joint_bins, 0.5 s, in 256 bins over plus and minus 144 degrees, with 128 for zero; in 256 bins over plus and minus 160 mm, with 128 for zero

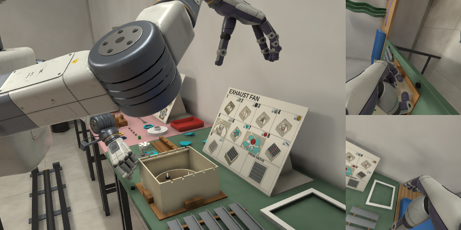R joints 101 29 -66 86 -114 99 -129, 623 -123 1260, 0 0 -100, 100 0 0, 96, tips 15 -12 123, 21 106 124, 4 106 125, -13 107 122, -28 104 102. L joints -8 72 -35 136 49 -29 -46, 336 189 848, 49 -3 -87, 1 100 -3, 14, tips 17 -27 107, 17 -68 108, 6 -44 74, -10 -40 66, -21 -39 59. Torso joints 728. Base. Camera 353 -762 1346, 14 95 -29, 98 -17 -8

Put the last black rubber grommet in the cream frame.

128 128 128 128 128 128 128 255 128 128 128 128 128 128 128 128 128 128 128 128 128 128 128 121 122 132 128 115 125 136 37 128 128 128 128 128 128 128 128 128 128 128 128 128 128 128 128 128 128 128
